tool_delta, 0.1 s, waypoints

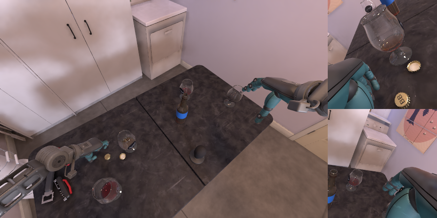R 287 351 263, -12 99 11, -2 -11 99, 96, tips 15 -12 123, 21 106 124, 4 106 125, -13 107 122. L -317 685 203, 0 100 1, -61 1 -79, 28, tips 16 -17 106, 16 -77 107, 6 -43 74, -10 -40 66. Base. Camera 723, 0 82 57, 100 0 0

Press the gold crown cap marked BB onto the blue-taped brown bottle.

R500500500 L503499503500500500499t500501500i500501500m500500500r500500500 B499500500
